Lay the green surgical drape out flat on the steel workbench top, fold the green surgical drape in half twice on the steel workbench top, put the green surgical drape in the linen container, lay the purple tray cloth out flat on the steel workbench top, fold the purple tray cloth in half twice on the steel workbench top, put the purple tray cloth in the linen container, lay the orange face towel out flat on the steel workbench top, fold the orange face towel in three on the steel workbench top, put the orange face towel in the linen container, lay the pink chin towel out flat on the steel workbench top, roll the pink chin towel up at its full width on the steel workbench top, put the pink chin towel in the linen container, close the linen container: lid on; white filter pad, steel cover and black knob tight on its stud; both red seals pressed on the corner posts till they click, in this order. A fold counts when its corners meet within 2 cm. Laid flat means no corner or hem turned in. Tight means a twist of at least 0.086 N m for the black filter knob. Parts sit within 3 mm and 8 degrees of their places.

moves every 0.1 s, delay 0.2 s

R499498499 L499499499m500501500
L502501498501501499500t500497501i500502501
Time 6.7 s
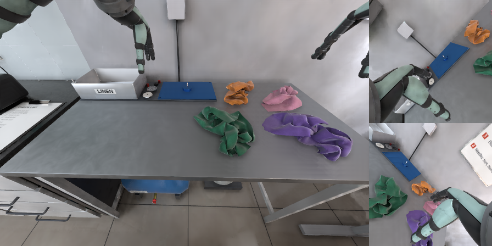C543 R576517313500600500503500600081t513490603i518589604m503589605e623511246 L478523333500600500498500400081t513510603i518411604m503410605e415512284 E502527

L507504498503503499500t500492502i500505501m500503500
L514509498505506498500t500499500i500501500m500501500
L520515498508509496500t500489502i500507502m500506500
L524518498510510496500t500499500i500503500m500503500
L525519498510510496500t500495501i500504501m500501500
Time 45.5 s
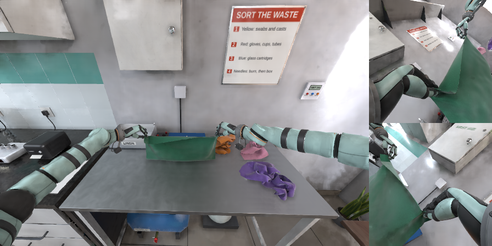C529 R546592381465583544449444565000t512534605i518541605m504539605e613549288 L448599384548577542442564450000t512467606i518458606m504457606e394583284 E502527

R499521476e512535485 L499519478500504500500e495511488
R499520476 L500518478500505500500
R500520476 L500518478499505500500
R499520476e507532483 L500518478499505499500
R498520476 L500517477500505499500
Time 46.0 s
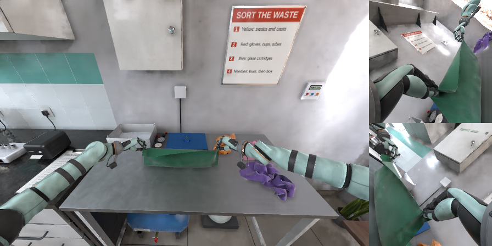C529 R546604369465583544449444565000t512535605i518541605m504539605e620567279 L448610372551577538438564455000t512467606i518458606m504457606e391589276 E502527

R499520475 L499516478500504500500
R499519475e504528480 L499515478500504500500
R499519475501500501500 L499515478500505500500e502515487
R500519475 L499515479500506500500
R500519474501499501500e500527475 L499515479500506500500
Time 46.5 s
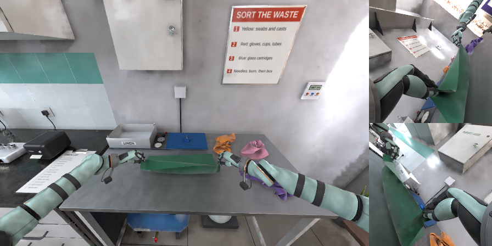C529 R545614357465583544449444565000t512535605i518541605m504539605e623580270 L448619362554577534435564459000t512467606i518458606m504457606e389594269 E502527

R499519474501499501500e499527474 L500515479500506500500
R499518475502500501500e498524475 L500514479500507500500e502510490
R499518474e497523473 L499513479500507500500e505512490
R499518474501500501500e496522472 L500513479499506500500e503510490
R499516475501500501500 L500512480499505500500
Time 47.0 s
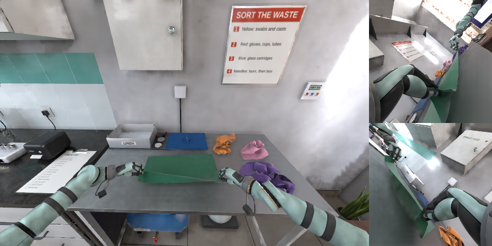C529 R545625344464581546450442564000t512535605i518541605m504539605e623594256 L447628350558576528431565467000t512467605i518458606m504457606e390601262 E502527

R499512480501500501500 L500508484500505500500
R499508486 L500504489
R500504493
L500500498500501500500
hold
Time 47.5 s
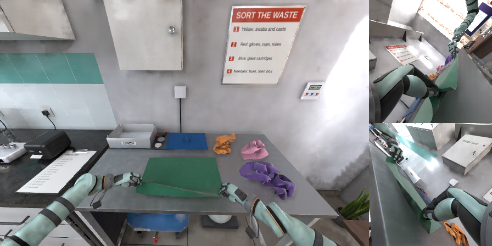C529 R545634332463580547451440563000t512534605i518541605m504539605e622603243 L447634341560576523429564473000t512467605i518458606m504457606e390605257 E502527

hold
L500498499
hold
hold
hold
hold
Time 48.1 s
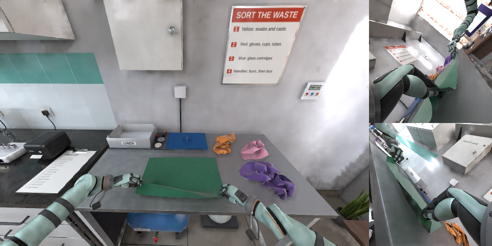C529 R545634332462580547451440563000t512534605i518541605m504539605e622603243 L447634341561576522428564473000t512467605i518458606m504457606e390605257 E502527

R500501498500499500500 L500501499
R501504498500497500500 L500504498
R501507497500495500500 L500508497
R500509496500494500500 L500511496
R500511496500493500500 L500511495
R500510496500493500500 L500511495
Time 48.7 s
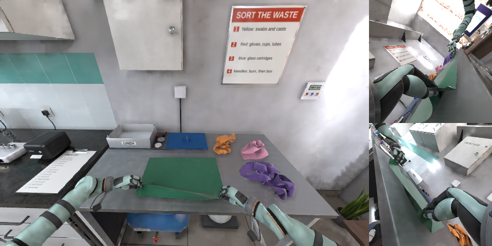C529 R545637331460580544447440560000t512534605i518541605m504539605e623600245 L447638340561576522428565473000t512467605i518458606m504457606e392606257 E502527

R501508497500495500500 L500509497
R501505498500497500500 L500505498
R500501498500498500500 L500501498
hold
hold
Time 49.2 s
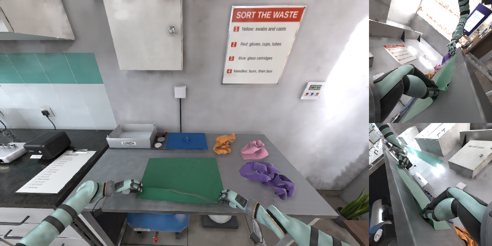C529 R544642330456580541442440555000t512535605i518541605m504539605e624597249 L447642339561576522428565473000t512467605i518458606m504457606e393608256 E502527

hold
Rt504531484i497481490 Lt504467484i497522489m501511494
Rt503521490i498488494m500497497 Lt503477490i498514493m500506496
Rt501506497i499500499m500504500 Lt502492496i499502498m501499498
Rt501497499i499506500m500508500 Lt501501499i500495500m502495500
Rt501496500i499507500m500508501 Lt501502499i500495499m501495499
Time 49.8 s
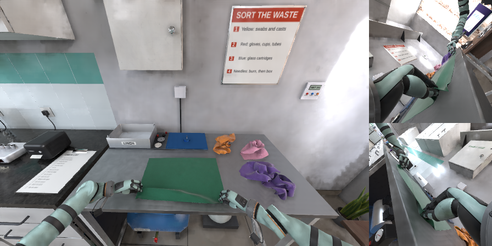C529 R544642330456580541442440555000t512535605i519542605m504540605e625596250 L447642339561576522428564473000t512467605i518457606m502456606e393608256 E502527

Rt502495500i499506500m500507500 Li500495500m501496500
Rt501497500m500503500 Li500497500m500498500
Rt500499500i500501500 Li500499500
R500498499t500497500i501503500m500503500 Lt500504500i500497500m500497500
R500497499 L500497499
Rt500496500i500503500m500504500 Lt500504500i500496500m500497500
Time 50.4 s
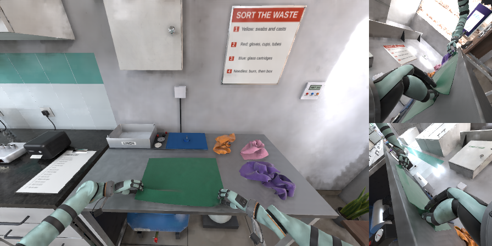C529 R544642330456580541442440555007t513530604i517549605m504549605e625596250 L447642339561576522428564473005t512469604i518451605m503451605e393608256 E502527

Rt500496500i500503500 Lt500504500i500497500m500497500
R500498499 L501498499
hold
L500498499
hold
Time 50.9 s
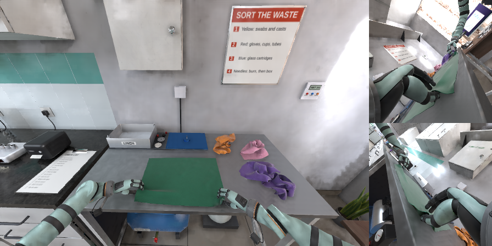C529 R544641330456580541442440555015t513525604i518553605m504553605e625596250 L447642339561576522428564473015t512474604i518447605m504447605e393608256 E502527

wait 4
L499499499
hold
hold
R503498496 L497498498
R507498493 L492498497
R511498489 L487498495e500502494
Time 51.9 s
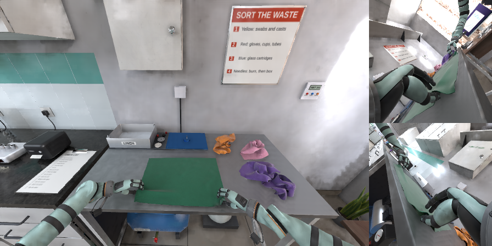C529 R545641330456580541442440555016t513525604i518554605m504553605e625595249 L447642339561576522428564473016t512475604i518447605m504447605e393608255 E502527

R512497487m500501500 L484497493e499502493
R511497488 L485497493500499501500
R508496491499499499500t500498500i500502500m500503500 L488496494499498502500t500502500i500498500m500497500
R505492494497499497500 L490492496497495504500
R504488496496499496500t500497500i500503500m500503500 L492489497496491507500t500503500i500497500m500497500
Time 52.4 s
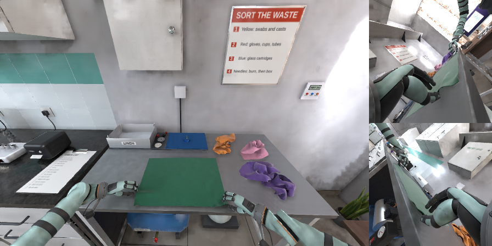C529 R550640325456580541442440555017t513525604i518554605m504554605e628592244 L440641337560577522428564473016t512475604i518447605m504447605e391608252 E502527

R503484496496498495500t500497500i500503500m500502500 L493483496496489508500t500503500i500497500m500497500
R502479497495498494500t500497500i500503500m500502500 L494479496496489508500t500503500i500497500
R502475498495498495500t500497500i500503500m500503500 L496475497496490508500t501503500i500497500m500497500
R501473499495498495500 L498473498496490507500t501503500i500497500
R500478499496498496500t500498500i500502500m500503500 L499477498497492505500m500498500
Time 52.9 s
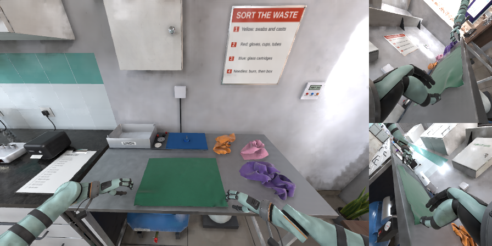C529 R552632323463587533435450557025t513521604i518558605m504558605e634576250 L435633335544586525426551455024t512479604i518442605m503442605e380596246 E502527

R500484499498499497500t500498500 L500483498499495503500t500502500
R501491499m500501500 L501491499i500499500m500499500
L501496499500499501500
R500498499
L500499499
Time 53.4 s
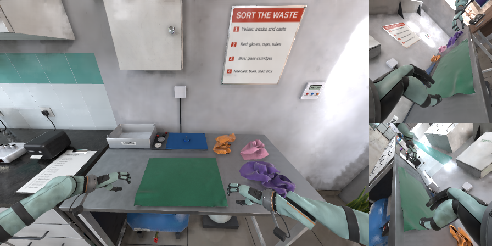C529 R553624323467590528431457558030t513518604i518560605m504561605e635566253 L434625334535590526428544446029t513482604i518440605m503440605e375587245 E502527

R500499499
hold
hold
R500500499
hold
